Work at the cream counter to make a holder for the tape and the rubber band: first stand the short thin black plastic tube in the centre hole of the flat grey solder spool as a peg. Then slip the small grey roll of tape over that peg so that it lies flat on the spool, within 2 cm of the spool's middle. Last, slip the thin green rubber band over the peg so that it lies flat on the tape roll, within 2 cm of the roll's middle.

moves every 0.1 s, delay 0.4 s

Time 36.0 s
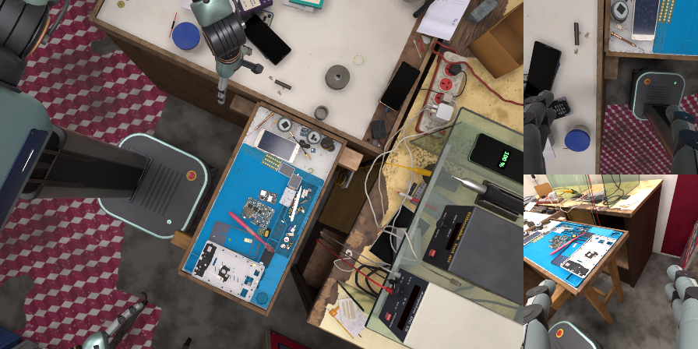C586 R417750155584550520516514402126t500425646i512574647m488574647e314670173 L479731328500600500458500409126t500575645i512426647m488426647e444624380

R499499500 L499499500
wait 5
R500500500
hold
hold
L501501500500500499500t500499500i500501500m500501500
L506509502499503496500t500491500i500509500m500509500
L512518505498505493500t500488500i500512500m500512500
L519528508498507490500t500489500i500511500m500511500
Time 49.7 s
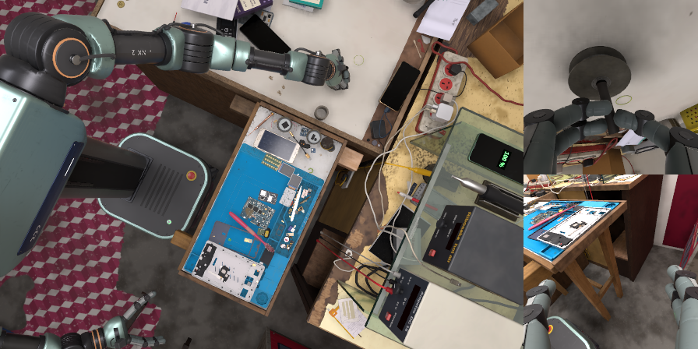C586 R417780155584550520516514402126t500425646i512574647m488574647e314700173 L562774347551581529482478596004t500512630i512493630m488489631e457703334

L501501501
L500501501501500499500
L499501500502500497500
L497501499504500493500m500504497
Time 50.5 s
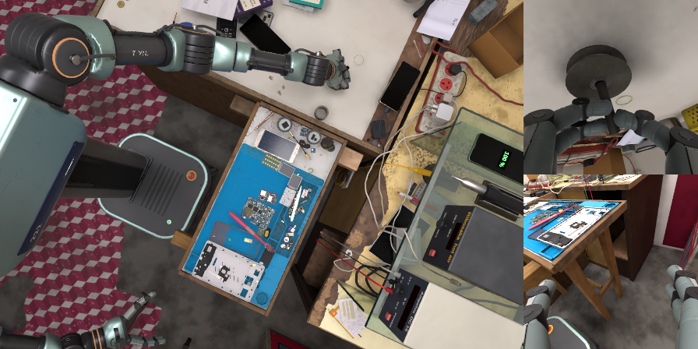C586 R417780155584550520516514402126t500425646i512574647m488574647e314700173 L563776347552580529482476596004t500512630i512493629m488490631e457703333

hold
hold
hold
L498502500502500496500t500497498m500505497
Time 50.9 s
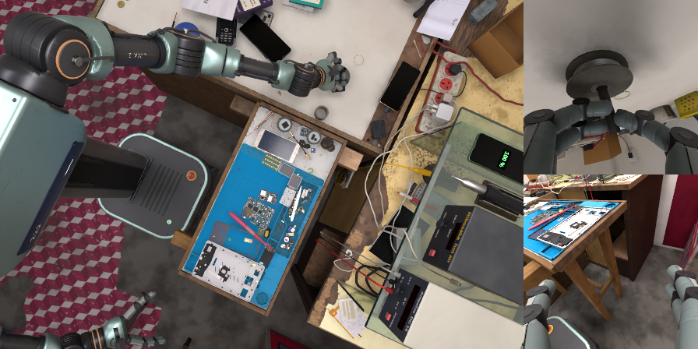C586 R417780155584550520516514402126t500425646i512574647m488574647e314700173 L561777347565567536478471593004t500512630i512493630m488490631e449708333

L496504499503500493500i500501500
L497505499t500496498m500506497
L499502500501500499500t500497499m500504498
L500501500t500499500m500501499
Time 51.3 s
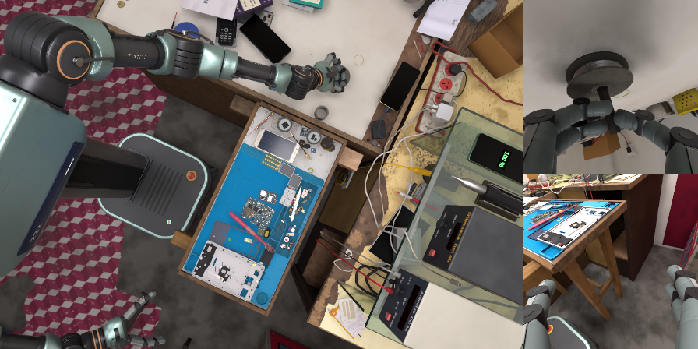C586 R417780155584550520516514402126t500425646i512574647m488574647e314700173 L561776347566565537477471593004t500512630i512494630m488490631e449708332

Lt500501500i500498500m500499500
Lt500503500i500497500m500498500
Lt500504500i500495500m500496500
Lt500505500i500495500m500495500
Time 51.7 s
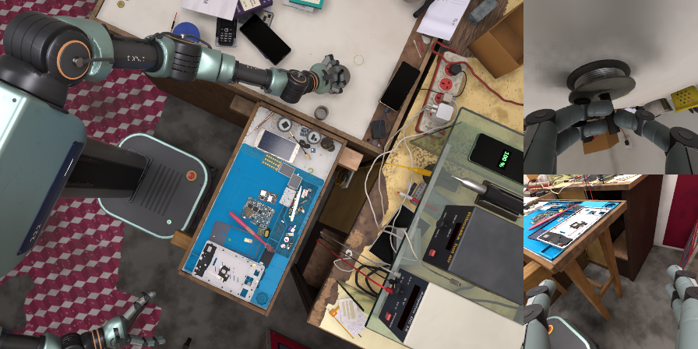C586 R417780155584550520516514402126t500425646i512574647m488574647e314700173 L561778346569561539476469592003t500512630i512494630m488490631e448709331

L499499500t500509500i500488501m500491500
Lt500507500i500489501
hold
Lt500501499
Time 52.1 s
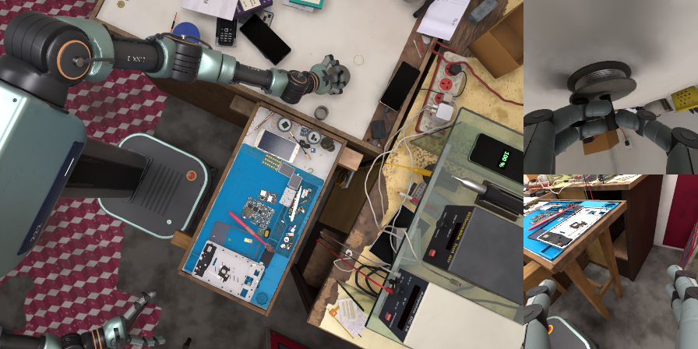C586 R417780155584550520516514402126t500425646i512574647m488574647e314700173 L561779346569561539476469592008t500514630i512492630m488488631e448709331

hold
hold
hold
hold
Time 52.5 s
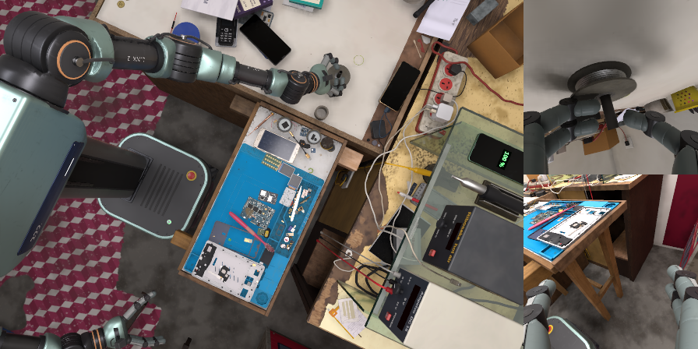C586 R417780155584550520516514402126t500425646i512574647m488574647e314700173 L561779346569561539476469592026t500522630i512480631m488479631e448709330

L499493501
L499486500
L499478500
L499474500499499500500t500503500i500496500m500497500
L498480497496494501500t500512502i500488501m500488501
L496491491493487502500t500513504i500487503m500487503
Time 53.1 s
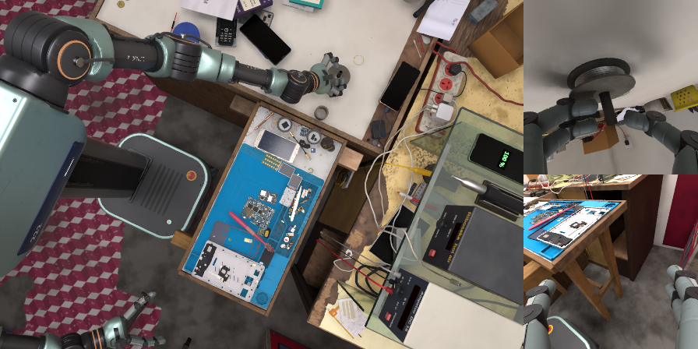C586 R417780155584550520516514402126t500425646i512574647m488574647e314700173 L561776346569561539476469592026t500522629i512479631m488479631e447709332

L495497486491484502500
L494499482490483502500
L492501481491483503500
L490502479491484503500
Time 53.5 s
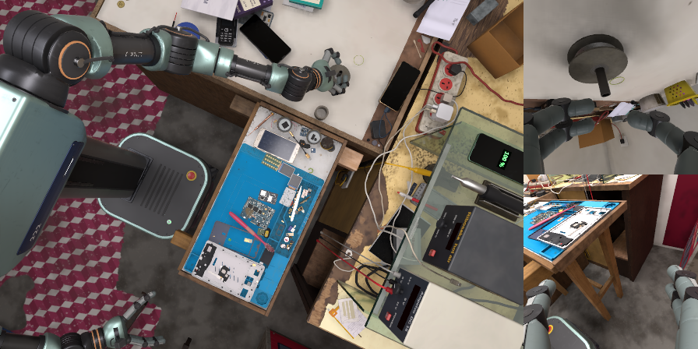C586 R417780155584550520516514402126t500425646i512574647m488574647e314700173 L560769345566563540470473592039t500529630i512473631m488473632e446709335

L489503477490484502500
L489505476490483502500
L490506477491483503500
L491506477491484503500
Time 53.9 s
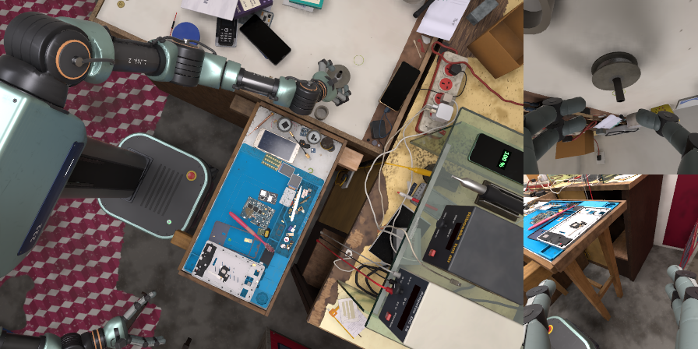C586 R417780155584550520516514402126t500425646i512574647m488574647e314700173 L556769336551573546446485583053t500536633i512466634m488466634e451709326

L490507478490484503500
L490508481490484503500
L492507484490483503500
L494506486491484503500
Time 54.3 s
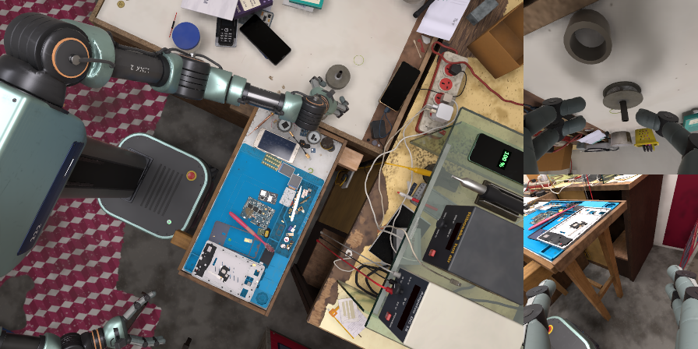C586 R417780155584550520516514402126t500425646i512574647m488574647e314700173 L552772326537581546428494569053t500536633i512466634m488466634e455709318

L496505490493487502500
L497504495494491501500
L499501499497495501500
hold
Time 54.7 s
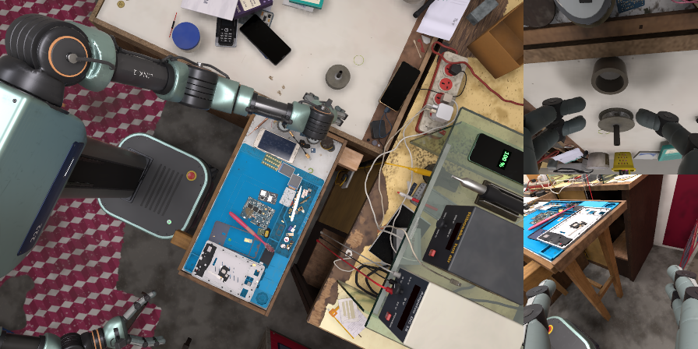C586 R417780155584550520516514402126t500425646i512574647m488574647e314700173 L548776319524588542415498552053t500536633i512466634m488466634e458707313

hold
hold
L499509501
L499518501499500499500
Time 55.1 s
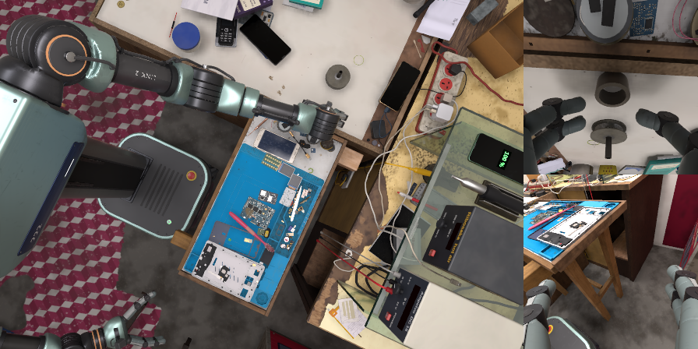C586 R417780155584550520516514402126t500425646i512574647m488574647e314700173 L548777317517591539409500541053t500536633i512466634m488466634e462704310

L499518501
L499514500
L499510500
L499506500t500495496i500504497m500504497
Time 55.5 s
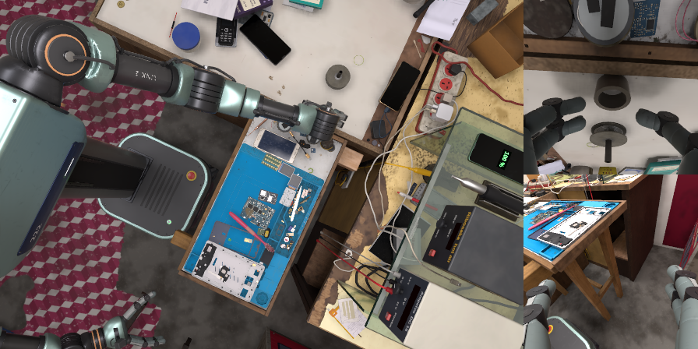C586 R417780155584550520516514402126t500425646i512574647m488574647e314700173 L547782317517591538409500541053t500536633i512466634m488466634e463703309

L499503500t500494496i500505497m500505497
L499502500m500505497
Li500504499m500504499
L499500501i500505500m500505500
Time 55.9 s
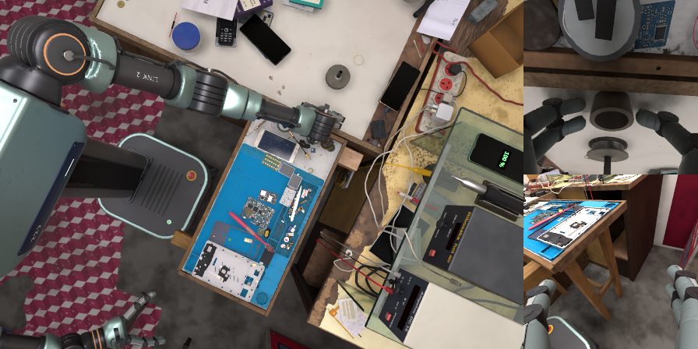C586 R417780155584550520516514402126t500425646i512574647m488574647e314700173 L547786317518591538409500541051t500534632i512466633m488466633e465702308

Lt500497500i500505500m500505500
L499499501t500494500i500505500m500505500
L499496501t500499500i500499500m500505500
L499493501i500501500m500501500
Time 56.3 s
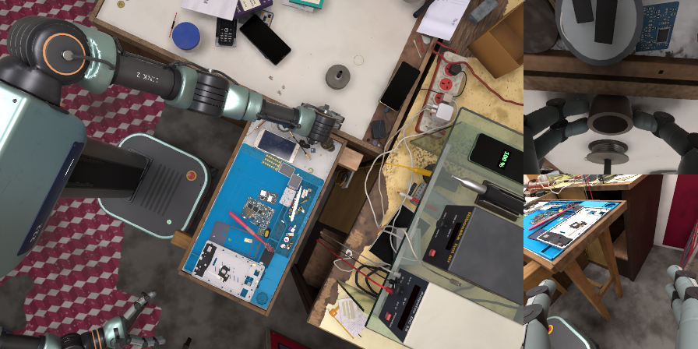C586 R417780155584550520516514402126t500425646i512574647m488574647e314700173 L547787317518591538409501542041t500530629i512472630m488472631e465702307

L499489501t500498499i500503499m500502499
L499486500t500496499
L499489500t500497499
Lt500496499i500503499m500503499
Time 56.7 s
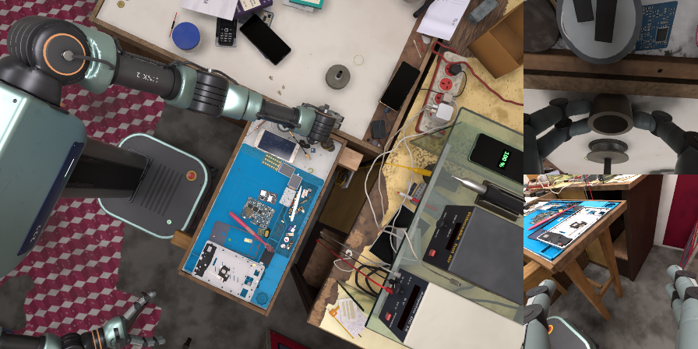C586 R417780155584550520516514402126t500425646i512574647m488574647e314700173 L547786317518591538409501542038t500529630i512473631m488475631e465702308

L500499501
hold
Li500504499
L499498501500501500500
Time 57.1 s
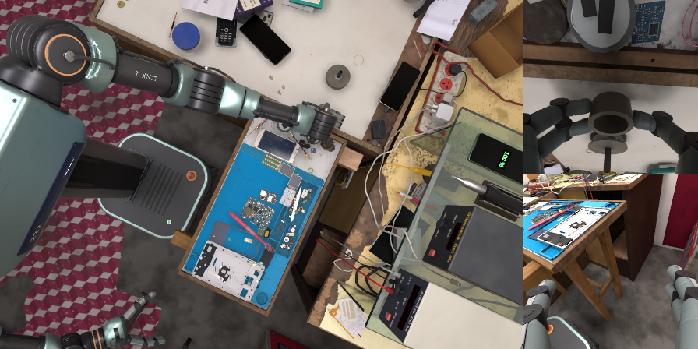C586 R417780155584550520516514402126t500425646i512574647m488574647e314700173 L547782317518591538409501542038t500529629i512473631m488475631e463704310

L500494503500504500500
L501489506500508500500
L503485511500512500500
L505483515500515500500
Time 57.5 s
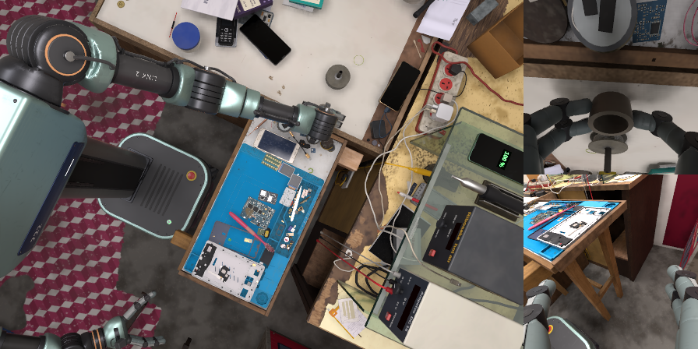C586 R417780155584550520516514402126t500425646i512574647m488574647e314700173 L547782317518591538409500542037t500528630i512474631m488475631e463704310

L508483519500517500500
L509485521500517500500
L511487524500517500500
L511489525500517500500m500504499
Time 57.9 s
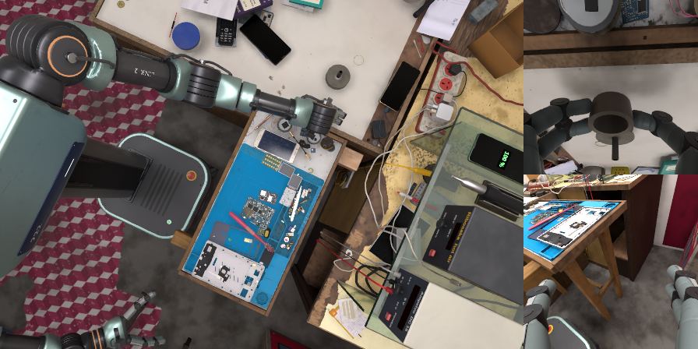C586 R417780155584550520516514402126t500425646i512574647m488574647e314700173 L549777321524591534418500557037t500528630i512474631m488475631e459706317

L511490525500516499500t500496499
L511492526500516499500t500495498
L510494524500516500500
L509495522500517500500
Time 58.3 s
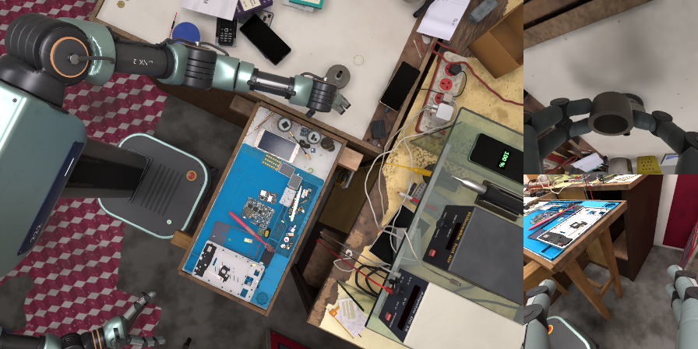C586 R417780155584550520516514402126t500425646i512574647m488574647e314700173 L554771331532591527435500576037t500528630i512474631m488475631e458704327

L508497519500517500500
L506498517500516500500
L504499511500513499500
L502500506500509499500
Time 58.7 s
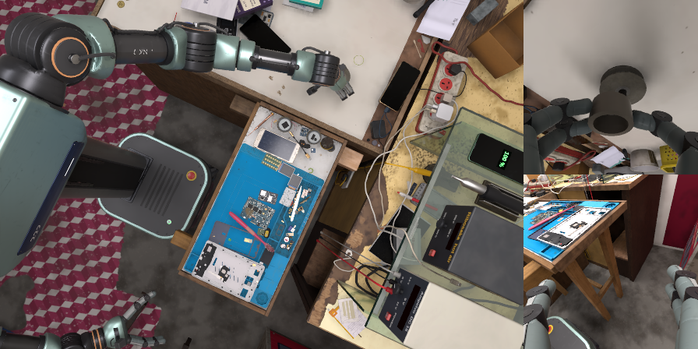C586 R417780155584550520516514402126t500425646i512574647m488574647e314700173 L559769341538591519455500590037t500528629i512474631m488475631e459700335

L500500503500505500500
hold
hold
hold
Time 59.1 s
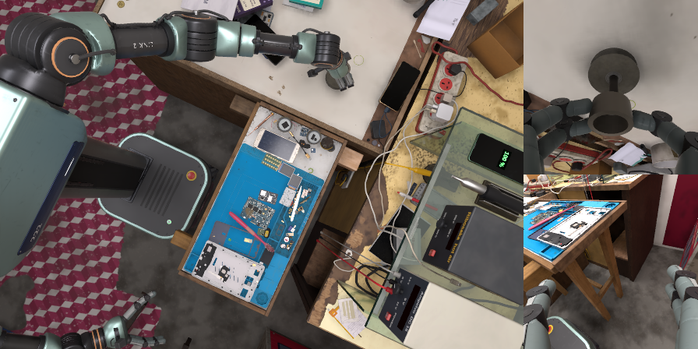C586 R417780155584550520516514402126t500425646i512574647m488574647e314700173 L561769346541590511474500596037t500528629i512474631m488475631e460698339

hold
hold
L498499499
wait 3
L501507501i500505498m500504498
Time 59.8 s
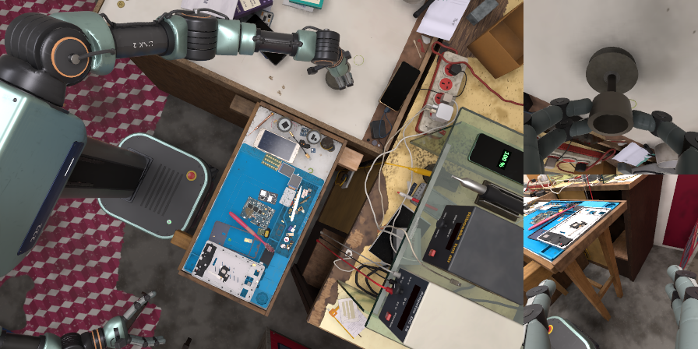C586 R417780155584550520516514402126t500425646i512574647m488574647e314700173 L561769346541591510475500597037t500528629i512474631m488475631e460698339

L503515502t500495498m500505498
L502520501
L501520501
L499517500
L499511501
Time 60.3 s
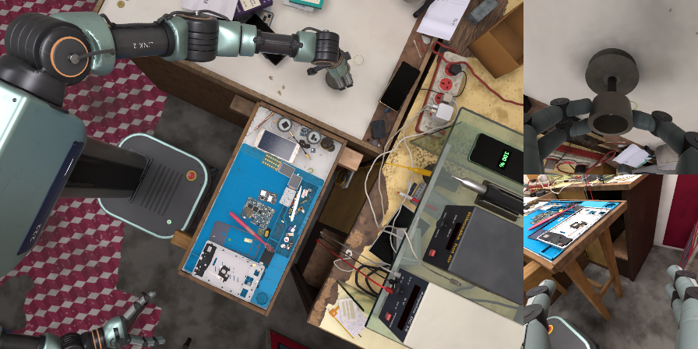C586 R417780155584550520516514402126t500425646i512574647m488574647e314700173 L562773346541591510475500597036t500528629i512474631m488476631e462697337

L499507500
L499504500t500496499i500504499m500503499
Lt500499500i500501500m500501500
L499498500t500501500i500499500m500499500
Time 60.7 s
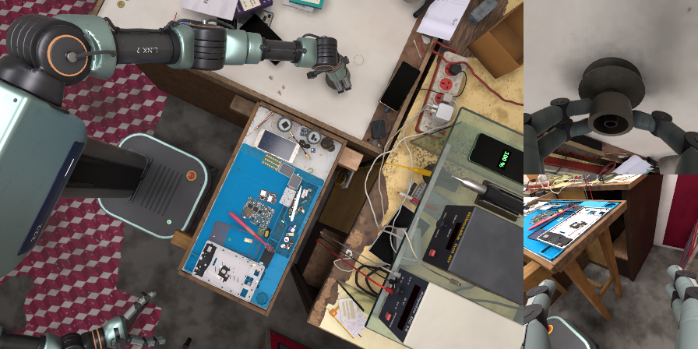C586 R417780155584550520516514402126t500425646i512574647m488574647e314700173 L563780346541591510475500597036t500528629i512474630m488476631e465696333

Lt500502500i500498500m500498500
Lt500503500i500497500m500497500
Lt500504500i500496500m500496500
Lt500504501i500496500m500494500
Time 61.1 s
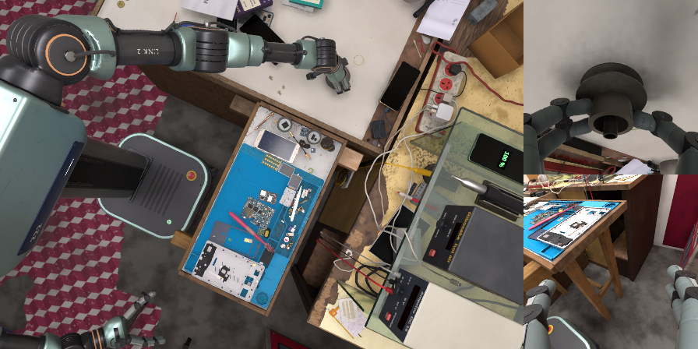C586 R417780155584550520516514402126t500425646i512574647m488574647e314700173 L563782346541591510475500597038t500529630i512473631m488475631e466696331

Lt500502500
hold
L499499501
hold
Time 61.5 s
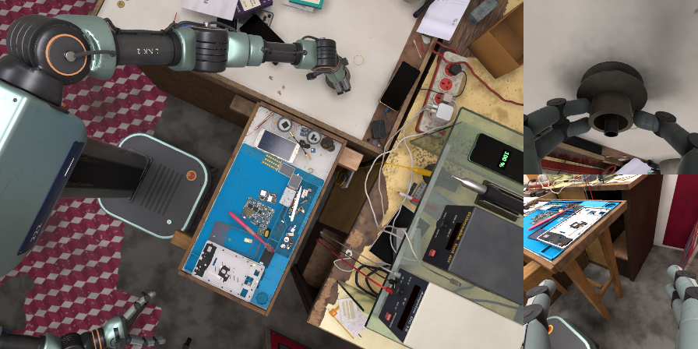C586 R417780155584550520516514402126t500425646i512574647m488574647e314700173 L563781346541591510475500597045t500532630i512470631m488472631e466696331

hold
L499498500
hold
hold
L499493501
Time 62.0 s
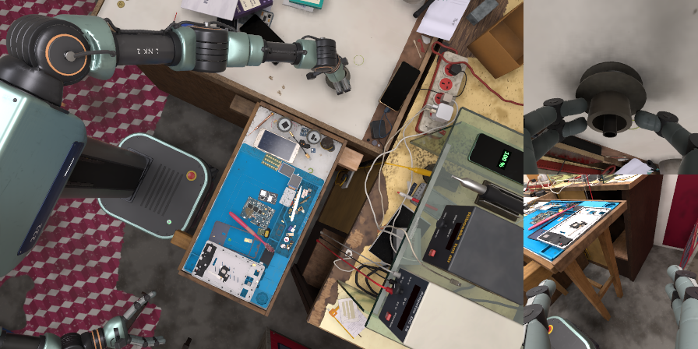C586 R417780155584550520516514402126t500425646i512574647m488574647e314700173 L563782346541591510475500597049t500534630i512468631m488468631e467696331

L499487500
L499479500500500500500
L500475501
L506476506
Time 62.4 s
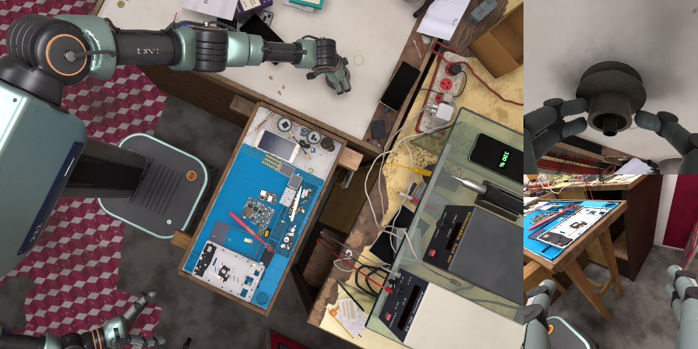C586 R417780155584550520516514402126t500425646i512574647m488574647e314700173 L562780347541591511475500597049t500534630i512468631m488468631e466696332

L511482509
L509489507
hold
hold
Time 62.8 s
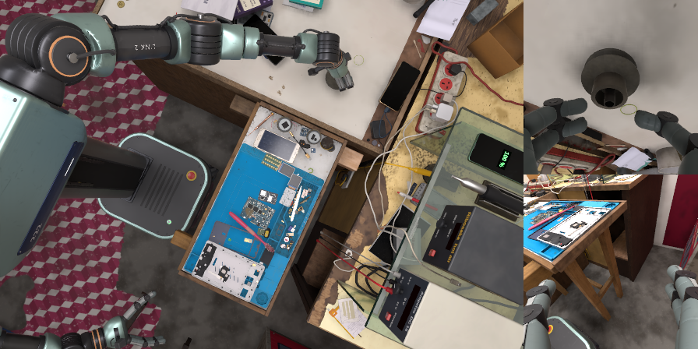C586 R417780155584550520516514402126t500425646i512574647m488574647e314700173 L563772347541591511475500597049t500534630i512468631m488468631e463697336

hold
L499498500
R499501500
R499503500e500504500 Le500503501
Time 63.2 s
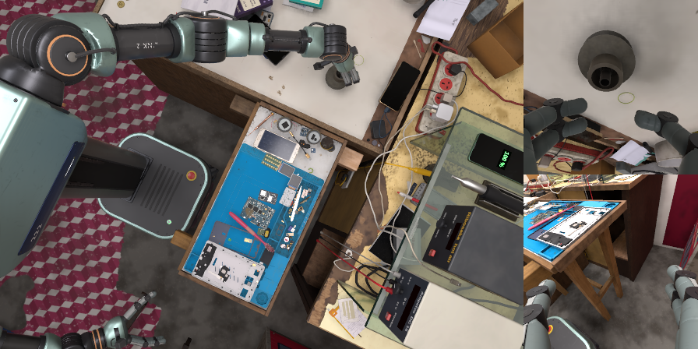C586 R417780155584550520516514402126t500425646i512574647m488574647e314700173 L566769349541591511475500597049t500534630i512468631m488468631e466694336

R499505500e500506499 L499498500e499506503
R499507500e500508499 Le498509505
R499509500e500511499 Le498510505
R499511500e500513500 Le498512506
